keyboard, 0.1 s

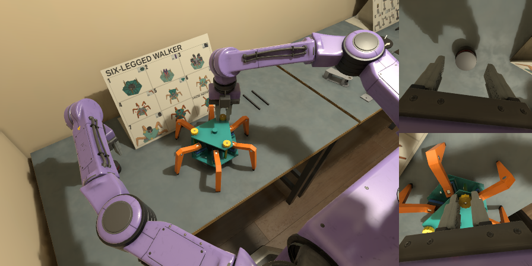R 68 610 589, 1 100 -1, 100 -1 -1, 23. L -315 678 461, 1 100 0, 63 0 78, 74. Base. Camera 745, -1 77 64, 100 2 0

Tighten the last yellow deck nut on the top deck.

R> e12 x14
